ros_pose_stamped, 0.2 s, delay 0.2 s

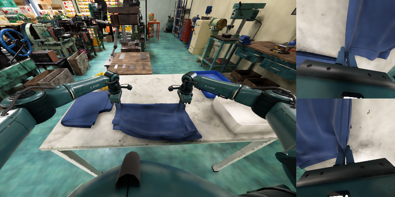R 528 -286 37, 0 0 -100, 100 -10 0, 5. L 585 113 39, 0 0 -100, -99 10 0, 9. Base. Head -8 42. Camera 112 -12 510, 74 -10 -67, -14 -99 0
right_pose: {position: {x: 0.5276, y: -0.2858, z: 0.0366}, orientation: {x: 0.740, y: 0.672, z: 0.000, w: 0.001}}
right_gripper: {position: 0.0053}
left_pose: {position: {x: 0.5849, y: 0.1128, z: 0.0394}, orientation: {x: -0.671, y: 0.742, z: 0.001, w: 0.000}}
left_gripper: {position: 0.0092}
base: {forward: 0.0000, left: 0.0000, turn_left: 0.000}
head: {pan: -0.140, tilt: 0.734}

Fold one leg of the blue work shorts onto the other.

right_pose: {position: {x: 0.5186, y: -0.2961, z: 0.0367}, orientation: {x: 0.740, y: 0.672, z: 0.001, w: 0.001}}
right_gripper: {position: 0.0000}
left_pose: {position: {x: 0.5749, y: 0.1030, z: 0.0395}, orientation: {x: -0.671, y: 0.742, z: 0.001, w: 0.000}}
left_gripper: {position: 0.0001}
base: {forward: 0.0087, left: 0.0084, turn_left: -0.002}
head: {pan: -0.140, tilt: 0.731}
